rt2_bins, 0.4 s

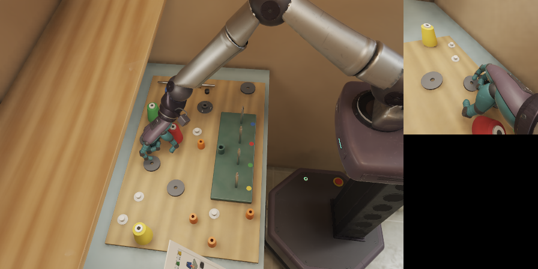R 662 82 849, -15 25 -96, 87 49 -1, 37, tips 15 11 113, 15 82 114, 6 44 74, -10 40 66, -21 39 60. Base. Camera 419 578 1758, 11 -54 -83, -99 -13 -5

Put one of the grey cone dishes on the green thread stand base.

0 141 137 121 131 129 129 153 128 128 128 128 128 128 128 128 128 128 128 128 128 128 128 128 128 128
